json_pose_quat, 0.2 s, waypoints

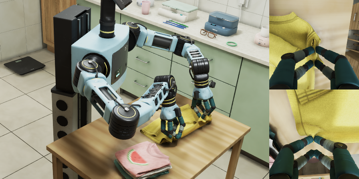R 415 -138 851, 33 -14 -93, 47 88 3, 0, tips 18 -8 129, 19 7 129, -19 4 128, -19 -5 128. L 500 47 865, 24 -8 -97, 86 -44 25, 0, tips 19 9 129, 19 -6 128, -19 -7 129, -19 7 129. Base. Camera 612 -1409 1766, -25 84 -49, 94 32 7
{"right": {"position": [0.415, -0.138, 0.851], "rotation": [0.180, 0.239, 0.954, -0.027], "gripper": 0.000, "thumb": [0.018, -0.008, 0.129], "index": [0.019, 0.007, 0.129], "middle": [-0.019, 0.004, 0.128], "ring": [-0.019, -0.005, 0.128]}, "left": {"position": [0.500, 0.047, 0.865], "rotation": [0.100, 0.845, 0.519, 0.081], "gripper": 0.000, "thumb": [0.019, 0.009, 0.129], "index": [0.019, -0.006, 0.128], "middle": [-0.019, -0.007, 0.129], "ring": [-0.019, 0.007, 0.129]}, "base": [0.000, 0.000, 0.000]}

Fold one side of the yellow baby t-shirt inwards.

{"right": {"position": [0.407, -0.135, 0.851], "rotation": [0.209, 0.237, 0.948, -0.033], "thumb": [0.018, 0.017, 0.113], "index": [0.019, -0.029, 0.100], "middle": [-0.019, -0.029, 0.100], "ring": [-0.019, 0.028, 0.102]}, "left": {"position": [0.490, 0.052, 0.863], "rotation": [0.124, 0.814, 0.557, 0.106], "thumb": [0.019, -0.016, 0.113], "index": [0.019, 0.028, 0.101], "middle": [-0.019, 0.028, 0.101], "ring": [-0.019, -0.028, 0.101]}}
